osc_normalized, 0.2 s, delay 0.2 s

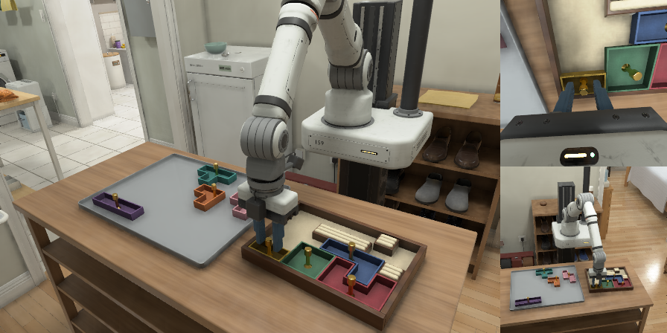R 646 76 911, 0 0 -100, 8 100 0, 32. Base. Camera 1131 409 1378, -71 -54 -45, -58 81 -6

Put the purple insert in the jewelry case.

[0.007, -0.052, 0.168, 0.000, 0.000, 0.000, 0.41, 0.000, 0.000, 0.000]
